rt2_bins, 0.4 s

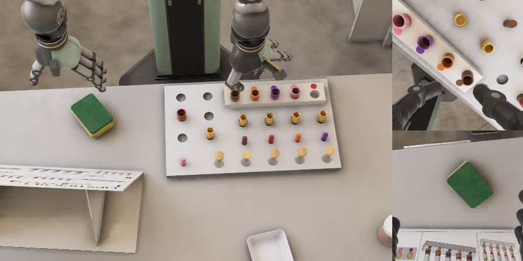R 450 -251 1076, 0 0 -100, 0 100 0, 126, tips 0 -75 145, 23 74 147, 0 74 147, -23 74 147. L 438 148 1030, -3 4 -100, 63 -77 -5, 33, tips 0 26 144, 23 -101 130, 0 -25 146, -23 -102 130. Base. Camera 1197 31 2255, -46 0 -89, 3 100 -2

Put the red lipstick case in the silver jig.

0 128 127 128 128 128 128 0 128 128 128 128 128 128 128 128 128 128 128 128 140 61 118 130 129 122 187 128 128 129 128 128 128 128 128 128 128 128 128 128 128 128
